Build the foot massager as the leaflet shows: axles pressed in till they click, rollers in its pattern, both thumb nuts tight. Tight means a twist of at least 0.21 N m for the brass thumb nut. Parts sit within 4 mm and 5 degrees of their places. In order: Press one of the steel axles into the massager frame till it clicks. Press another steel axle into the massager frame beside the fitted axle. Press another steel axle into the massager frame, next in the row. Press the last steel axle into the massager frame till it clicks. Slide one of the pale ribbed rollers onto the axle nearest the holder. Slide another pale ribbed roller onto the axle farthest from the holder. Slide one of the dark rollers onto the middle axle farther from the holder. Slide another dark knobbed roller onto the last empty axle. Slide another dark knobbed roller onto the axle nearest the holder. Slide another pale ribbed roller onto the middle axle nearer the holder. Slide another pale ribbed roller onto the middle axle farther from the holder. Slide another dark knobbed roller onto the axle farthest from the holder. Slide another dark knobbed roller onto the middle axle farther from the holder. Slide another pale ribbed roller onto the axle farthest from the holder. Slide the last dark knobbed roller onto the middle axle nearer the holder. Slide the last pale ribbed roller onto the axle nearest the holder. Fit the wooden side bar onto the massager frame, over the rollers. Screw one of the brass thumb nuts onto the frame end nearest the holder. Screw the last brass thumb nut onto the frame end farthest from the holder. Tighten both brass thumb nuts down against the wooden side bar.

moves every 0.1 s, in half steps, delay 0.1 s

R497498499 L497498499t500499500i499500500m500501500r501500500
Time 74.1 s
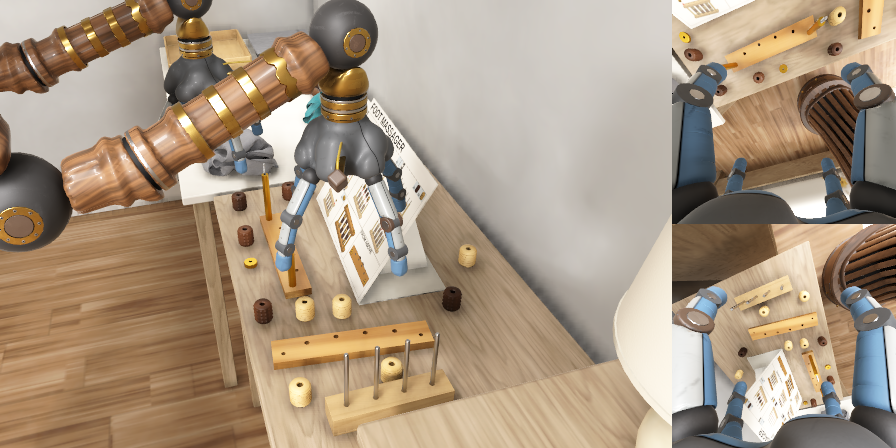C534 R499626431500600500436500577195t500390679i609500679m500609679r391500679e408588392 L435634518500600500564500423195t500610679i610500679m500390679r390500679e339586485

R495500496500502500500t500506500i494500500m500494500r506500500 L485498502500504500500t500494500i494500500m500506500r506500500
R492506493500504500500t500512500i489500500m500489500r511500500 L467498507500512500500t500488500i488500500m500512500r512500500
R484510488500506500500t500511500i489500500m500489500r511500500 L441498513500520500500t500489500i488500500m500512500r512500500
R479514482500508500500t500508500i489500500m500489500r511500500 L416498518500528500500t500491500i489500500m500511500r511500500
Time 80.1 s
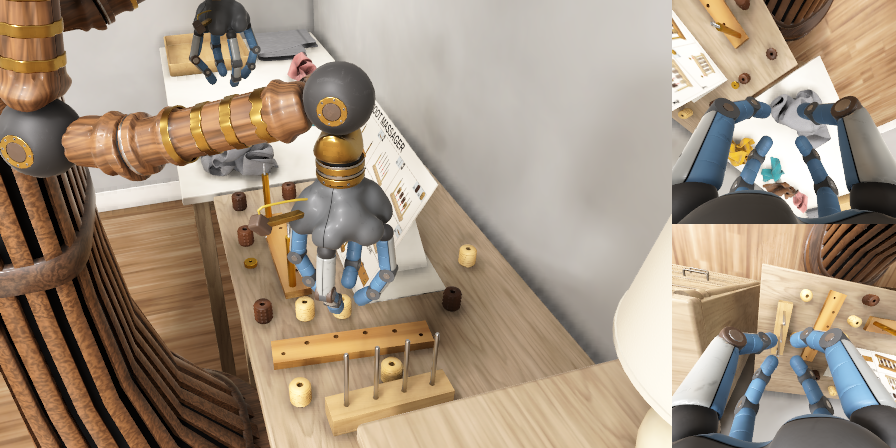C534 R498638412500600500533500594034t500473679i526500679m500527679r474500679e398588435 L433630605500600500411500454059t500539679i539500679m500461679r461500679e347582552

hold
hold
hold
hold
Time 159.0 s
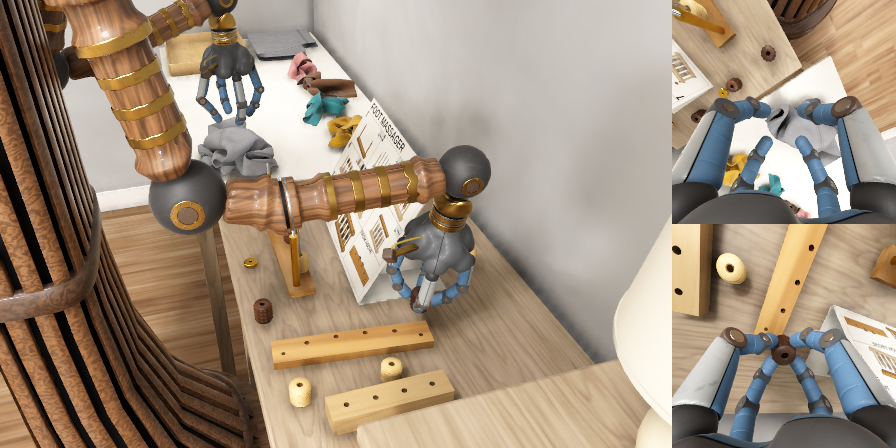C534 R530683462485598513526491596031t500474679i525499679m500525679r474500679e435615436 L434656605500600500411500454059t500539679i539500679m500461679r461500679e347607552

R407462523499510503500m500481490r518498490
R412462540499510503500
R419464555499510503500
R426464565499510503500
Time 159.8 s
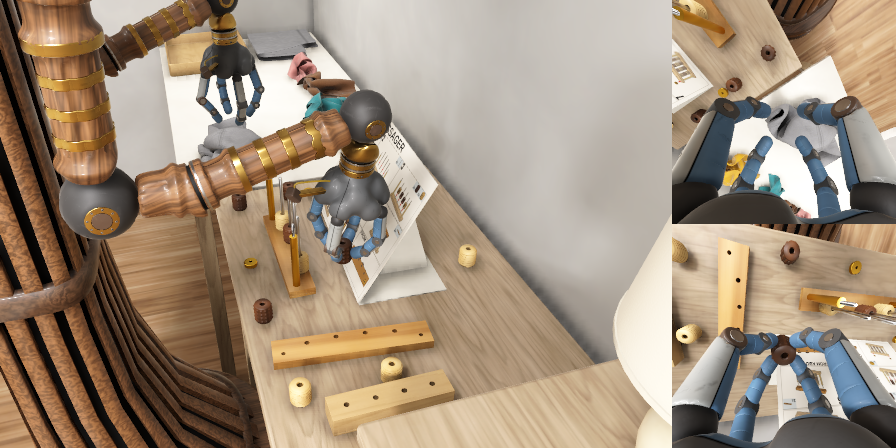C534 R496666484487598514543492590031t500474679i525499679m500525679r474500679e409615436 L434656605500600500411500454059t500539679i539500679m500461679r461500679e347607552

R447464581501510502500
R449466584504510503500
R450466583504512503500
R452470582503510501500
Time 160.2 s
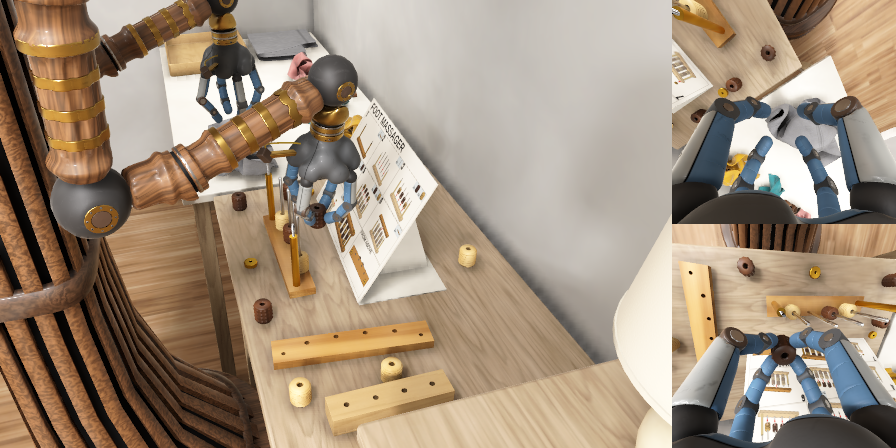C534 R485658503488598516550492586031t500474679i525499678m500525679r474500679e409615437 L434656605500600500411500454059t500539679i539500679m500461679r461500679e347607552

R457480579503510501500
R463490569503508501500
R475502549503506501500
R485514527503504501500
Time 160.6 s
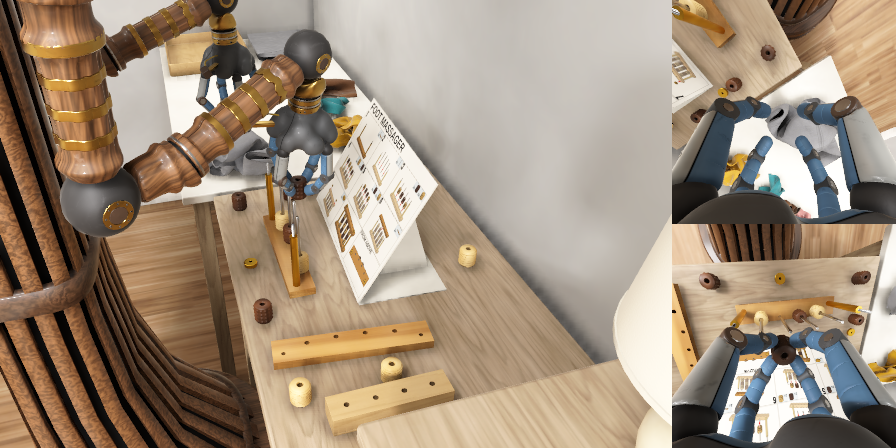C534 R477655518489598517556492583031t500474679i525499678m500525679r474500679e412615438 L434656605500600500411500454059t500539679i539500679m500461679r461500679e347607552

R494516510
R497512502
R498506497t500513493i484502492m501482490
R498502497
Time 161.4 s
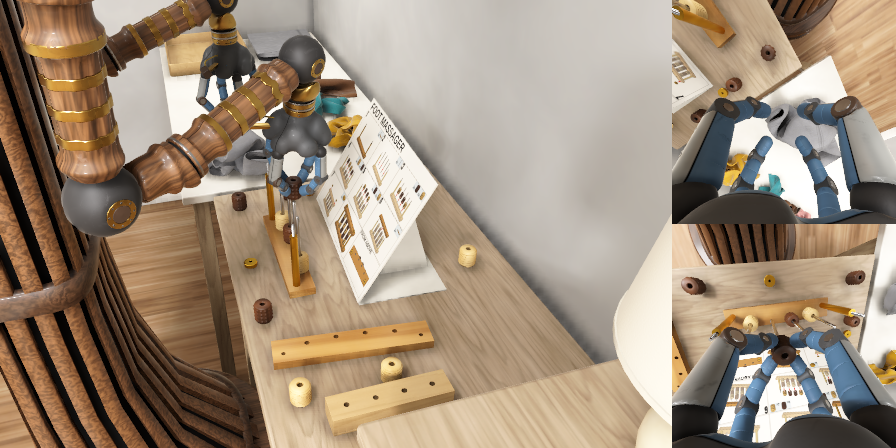C534 R475658522489598518557492582031t500474678i525500678m500525679r474500679e412615438 L434656605500600500411500454059t500539679i539500679m500461679r461500679e347607552

R497508495
R496518493
R497520495
R498522497
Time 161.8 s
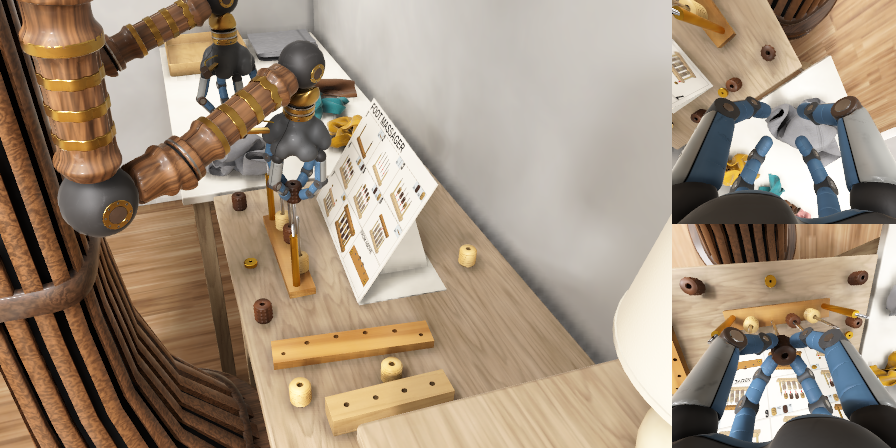C534 R474661522489598518557492582031t500474678i525500678m500525679r474500679e410615438 L434656605500600500411500454059t500539679i539500679m500461679r461500679e347607552

R499538498
R499554498e486500503
R498572497e483500503
R500582496e488498500
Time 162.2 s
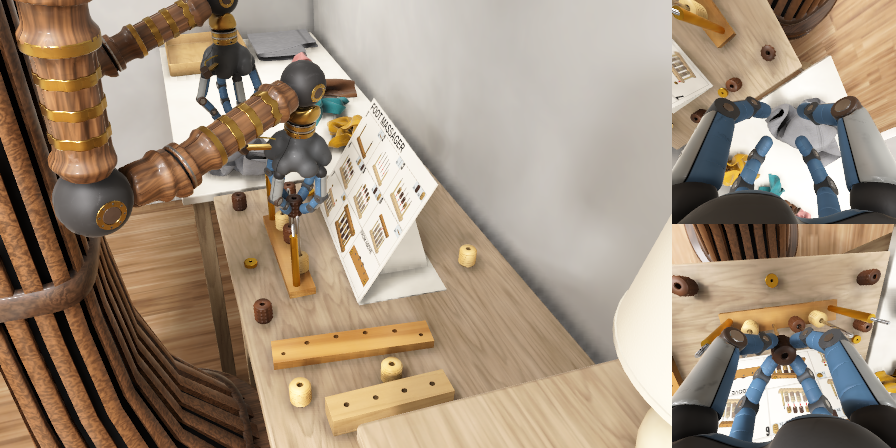C534 R475671522488598518557492582031t500474678i525500679m500525679r474500679e409615438 L434656605500600500411500454059t500539679i539500679m500461679r461500679e347607552

R498586497e493498499
R498584497
R500572496
R500554496
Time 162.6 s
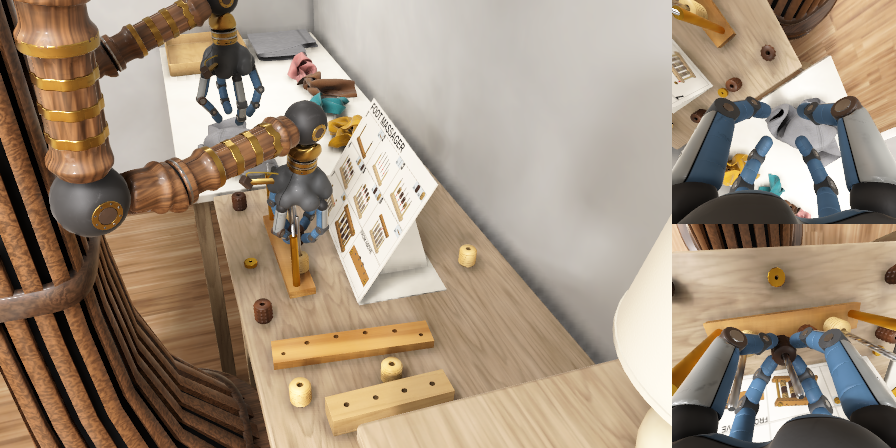C534 R474692522488598518557492582031t500474678i525500679m500525679r474500679e408615438 L434656605500600500411500454059t500539679i539500679m500461679r461500679e347607552

R500528496
hold
R498500497
hold
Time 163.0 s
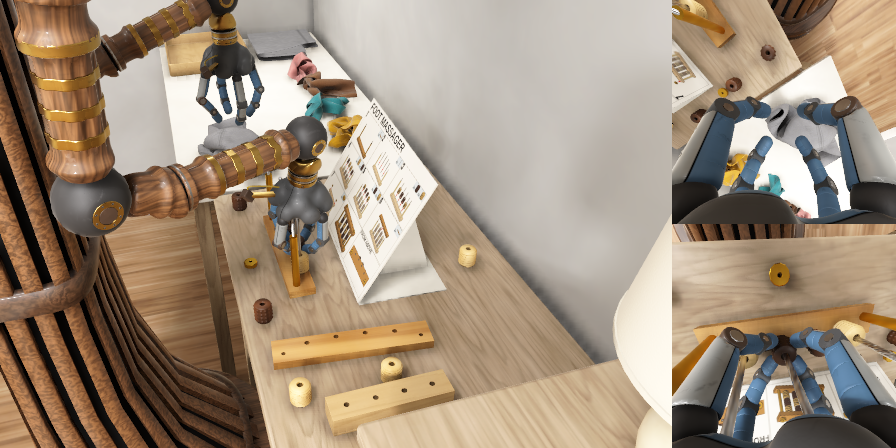C534 R474696521488598518557492582031t500475678i526500679m500525679r474500678e408615438 L434656605500600500411500454059t500539679i539500679m500461679r461500679e347607552

Rt500509495i488501494m501486493r514498493
Rt500503499i496500498m500495498r505499498
R501500497t500499500i501500500m500501500r499500500
Rt500499500i501500500m500501500r499500500
R499498498t500498500i501500500m500501500r498500500
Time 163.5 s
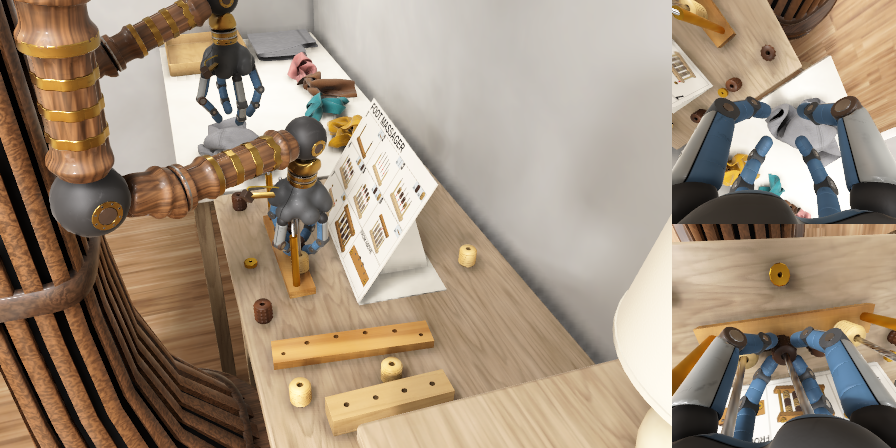C534 R475696521489598518557492582034t500473679i527500679m501527679r473501679e408615438 L434656605500600500411500454059t500539679i539500679m500461679r461500679e347607552

R499496498t500498500i502500500m500502500r498500500
R498492497t500494499i505500499m500507499r494500499
R498478497t500489500i511500500m500512500r489500500
R499460498t500491500
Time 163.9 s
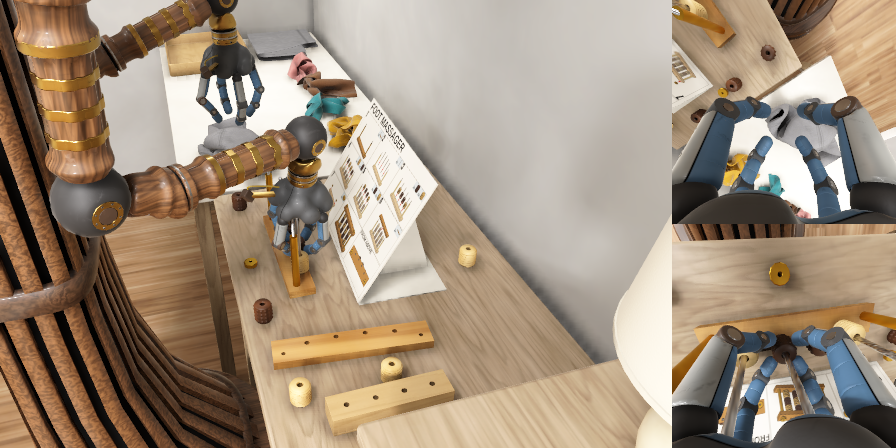C534 R475695521489598518557492582040t500470679i530500679m501529679r471501679e408615437 L434656605500600500411500454059t500539679i539500679m500461679r461500679e347607552

R499436498
R497416499
R496408497498500501500
R496408493r500499500
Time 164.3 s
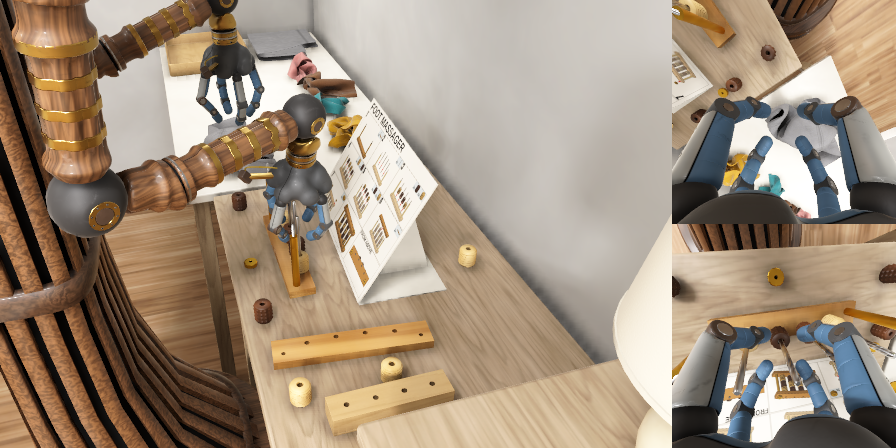C534 R475682521489598518557491581059t500461679i539500679m501539679r461501679e406615437 L434656605500600500411500454059t500539679i539500679m500461679r461500679e347607552

R494418481498502501500
R487432464496506500500
R478448441492510498500
R473462423489512497500
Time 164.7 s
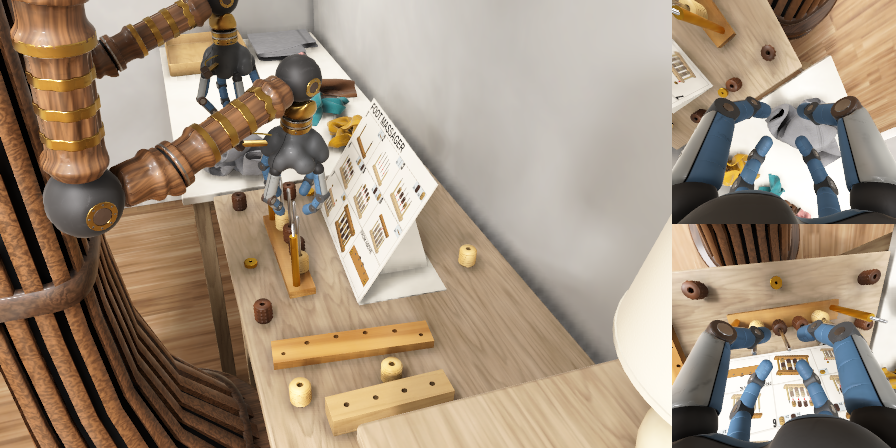C534 R473664517490598517559493580059t500461679i539500679m501540679r461500679e405615437 L434656605500600500411500454059t500539679i539500679m500461679r461500679e347607552

R469476412489512497500e426484487
R468488406486514496500
R468504406485516494500
R468518410488514495500
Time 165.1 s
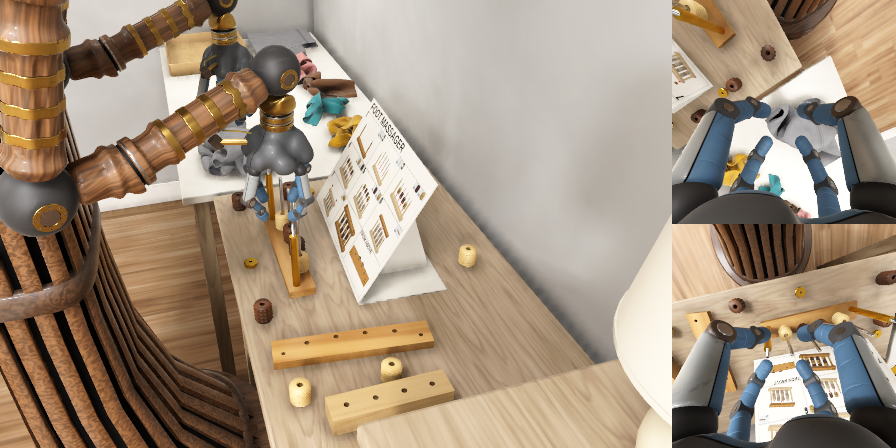C534 R467658499494599510567496574059t500461679i539500679m501540679r461500679e389611433 L433656605500600500411500454059t500539679i539500679m500461679r461500679e347607552

R471536420488512495500
R477554430488512495500
R481572446491508496500
R486584459495506496500
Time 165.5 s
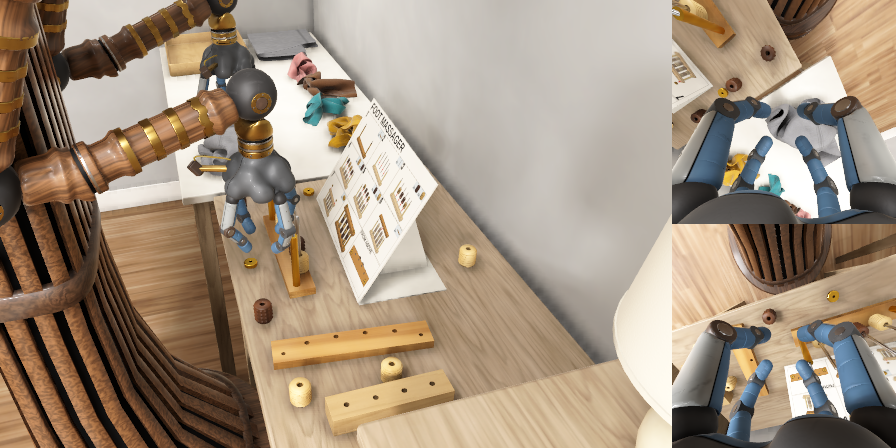C534 R461666481498600503574500567059t500461679i539500679m501540679r461500679e373605428 L433656605500600500411500454059t500539679i539500679m500461679r461500679e347607552

R491588473496504497500
R494584485
R499566494
R500544496
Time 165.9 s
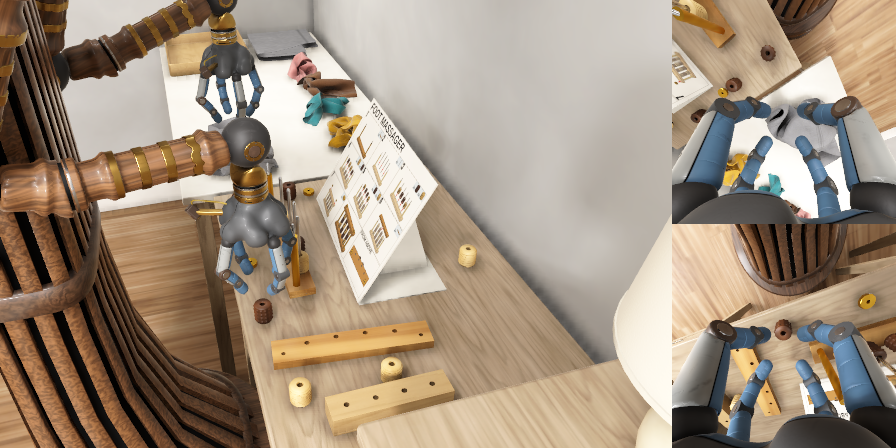C534 R459685475499600500576501565059t500461679i539500679m501540679r461500679e369603426 L433656605500600500411500454059t500539679i539500679m500461679r461500679e347607552

R499522498
R499508498
hold
R499500498
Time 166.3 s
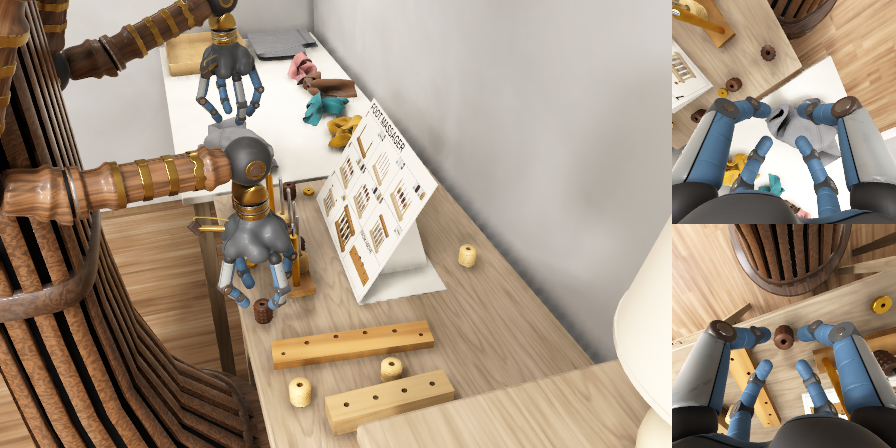C534 R459691475500600500576500565059t500461679i539500679m501540679r461500679e370603426 L433656605500600500411500454059t500539679i539500679m500461679r461500679e347607552

hold
hold
R499510498500502500500t500504500i494500499m499493499r505500500
R497522499
R497532499t500504501i494500500r505500500
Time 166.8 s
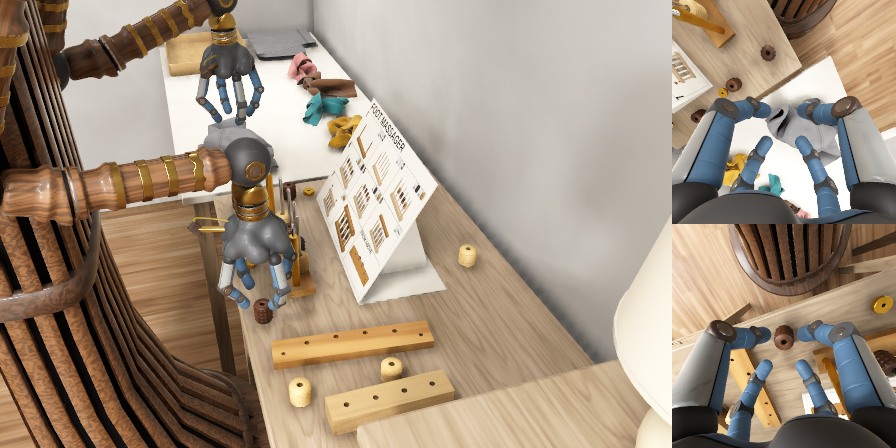C534 R459692475500600500576500565057t500462679i539500679m500539679r462500679e370603426 L433656605500600500411500454059t500539679i539500679m500461679r461500679e347607552

R500538500t500504500i496500500m500495500r505500500
R501534497t500505500i496500500m500496500r505500500
R501526497t500506500i495500500m500495500r505500500
R499516498t500505500i495500500m500495500r506500500
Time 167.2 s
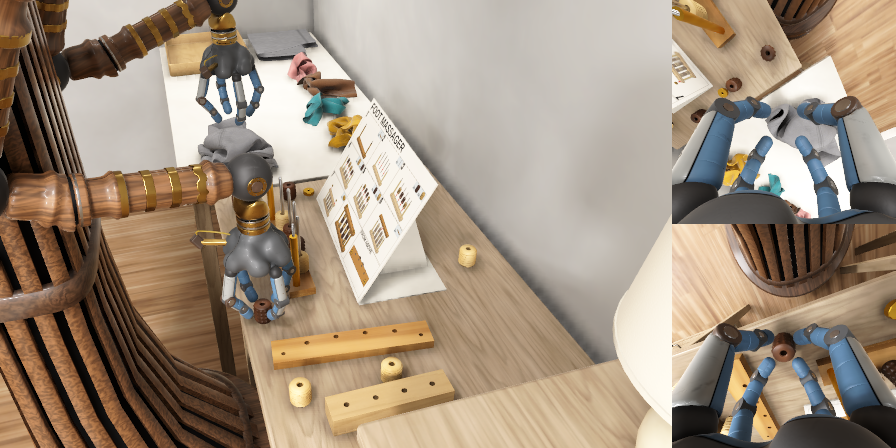C534 R459700475500600499576501564044t500468679i532500679m500531679r468500679e371604427 L433656605500600500411500454059t500539679i539500679m500461679r461500679e347607552

R500506500t500505500i495500500m500495500r506500500
R500502500t500505500i495500500m500495500r506500500
Rt500501500i495500500m500499500r501500500
Rt500504497i494501497m500494497r507500496
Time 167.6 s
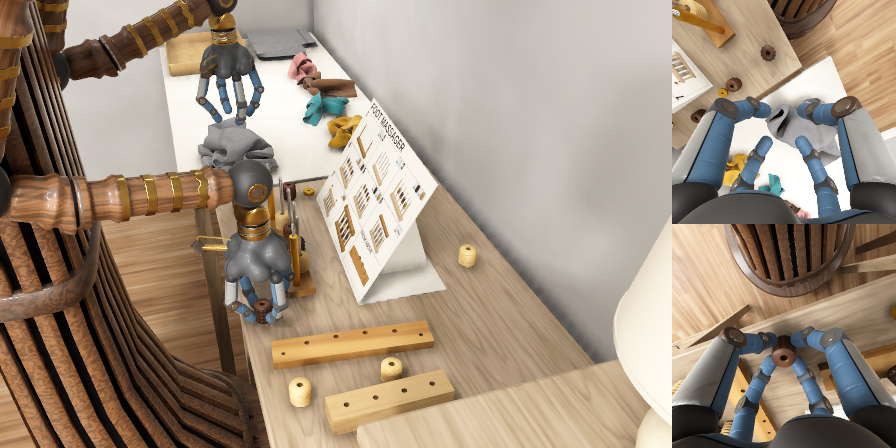C534 R459702475500600500576500564034t500473680i527499680m500527680r473500680e372604427 L433656605500600500411500454059t500539679i539500679m500461679r461500679e347607552

Rt500509495i488501493m500487493r514500492
Rt500511495i485500492m501484492r517500492
R499496498t500508496i488500494m501488494r513500494
R499480498e491496505
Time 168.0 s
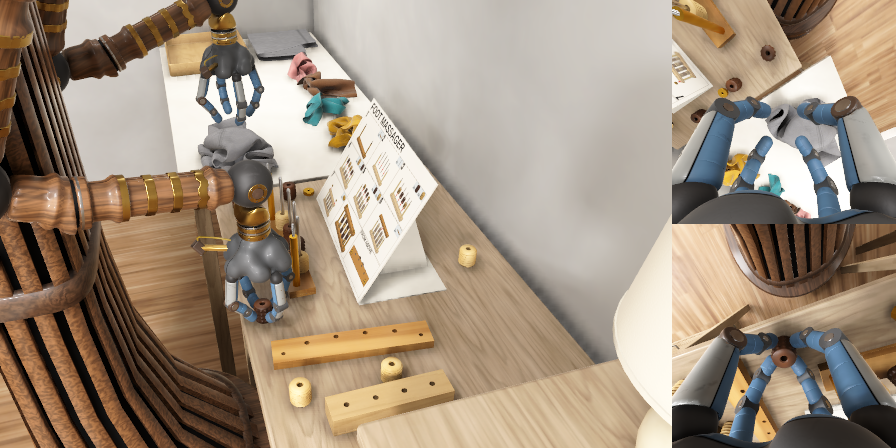C534 R459702475500600500576500565032t500474678i526499678m500526678r475500679e372604427 L433656605500600500411500454059t500539679i539500679m500461679r461500679e347607552

R499460498t500508496m500488494
R500434500i488501494
R500414500t500509496i487501494m500487494r514500493
R503402505t500510495i485501492m500485492r516499492
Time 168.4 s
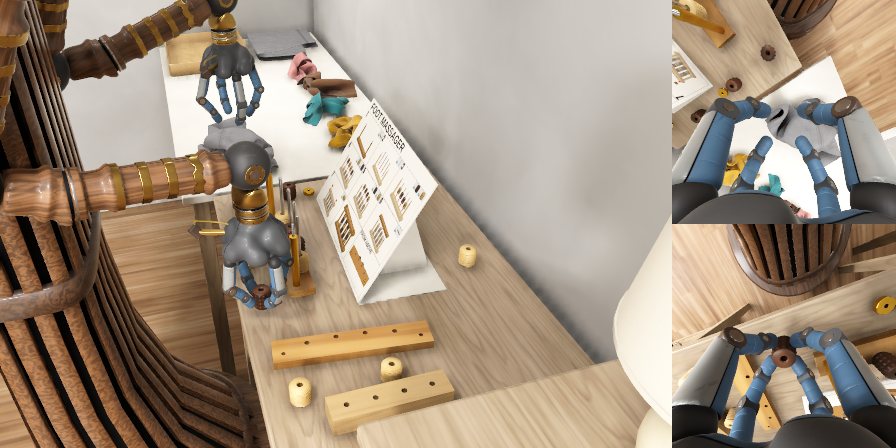C534 R459688475500600500576500565032t500474678i526499678m500526678r475500679e369602427 L433656605500600500411500454059t500539679i539500679m500461679r461500679e347607552

R507400512t500511494i483501491m500483491r518499491
R512402521
R517406530
R525420544t500511495
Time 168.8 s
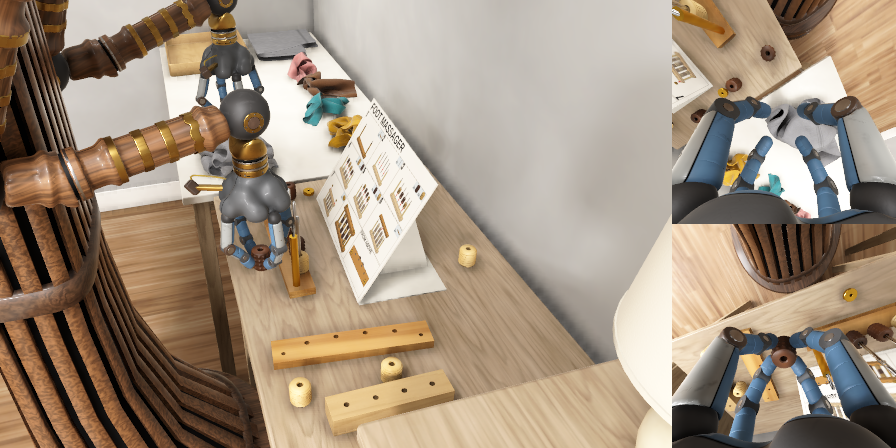C534 R461669479501600500576500565031t500474678i525500678m499525678r475500679e370603427 L433656605500600500411500454059t500539679i539500679m500461679r461500679e347607552

R532438557e577534519
R539458570
R544476578
R545488580
